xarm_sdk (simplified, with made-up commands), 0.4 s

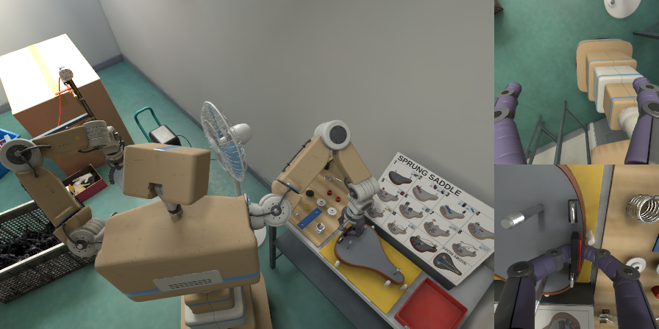R 67 -588 90, 0 0 -100, 84 54 0, 5, tips 0 -12 145, 0 10 146. L 331 238 287, 0 0 -100, 0 -100 0, 126, tips 0 75 146, 0 -74 147. Base. Camera -432 -192 1203, 63 -3 -77, -13 -99 -7
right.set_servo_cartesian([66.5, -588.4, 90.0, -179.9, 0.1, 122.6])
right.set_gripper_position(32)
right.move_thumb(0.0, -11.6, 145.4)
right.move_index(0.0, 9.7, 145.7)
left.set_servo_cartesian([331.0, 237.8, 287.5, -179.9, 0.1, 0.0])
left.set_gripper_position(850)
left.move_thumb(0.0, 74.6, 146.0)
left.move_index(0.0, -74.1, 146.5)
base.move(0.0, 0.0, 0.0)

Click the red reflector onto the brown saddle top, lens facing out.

right.set_servo_cartesian([66.8, -588.0, 87.5, -179.9, 0.1, 122.6])
right.set_gripper_position(0)
right.move_thumb(0.0, -7.6, 144.4)
right.move_index(0.0, 3.7, 143.7)
left.set_servo_cartesian([331.0, 237.8, 287.4, -179.9, 0.0, 0.0])
base.move(0.1, 0.0, 0.0)
